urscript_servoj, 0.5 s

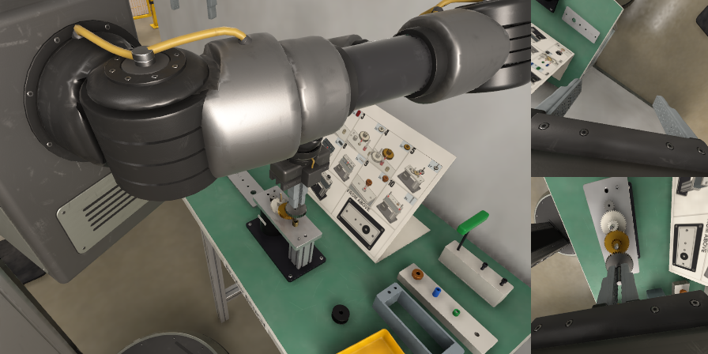R joints 92 35 -116 131 -69 -15 -65, 376 -240 1009, 0 0 -100, 92 -38 0, 7. L joints 117 18 -110 81 -84 27 150, 583 188 1256, 0 0 -100, 0 100 0, 110. Torso joints 896. Base. Camera -92 -473 1554, 61 41 -68, 55 -83 0
servoj([1.6060, 0.6185, -2.0290, 2.2813, -1.2101, -0.2555, -1.1410]) # right
rq_move(238) # right
servoj([2.0497, 0.3173, -1.9158, 1.4160, -1.4632, 0.4758, 2.6160]) # left
rq_move(0) # left
set_torso([0.896])
set_base([0.000, 0.000, 0.0000])

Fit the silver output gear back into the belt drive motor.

servoj([1.5954, 0.6164, -2.0300, 2.2650, -1.2055, -0.2601, -1.1547]) # right
rq_move(254) # right
servoj([2.0489, 0.3159, -1.9171, 1.4125, -1.4630, 0.4765, 2.6136]) # left
set_base([0.000, 0.000, 0.0001])
